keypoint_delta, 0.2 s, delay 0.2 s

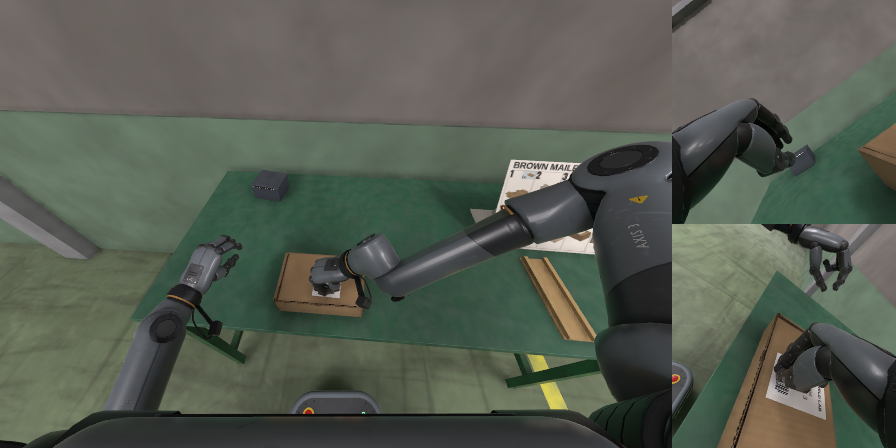R -26 574 263, 0 100 1, -97 0 25, 0, tips 16 43 123, 24 51 124, 6 48 123, -14 43 56. L -267 494 332, 19 61 77, -16 79 -59, 13, tips 17 -32 123, 25 -61 124, 6 -62 124, -13 -40 67. Base. Head 0 49. Camera 667, 0 75 66, 100 0 0

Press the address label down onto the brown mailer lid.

R500503499537499490464499509t500474501i502521501m500527501r500499509 L500500500500497503499504498t500500500i500500500m500500500r500500500 B500500500 E499500
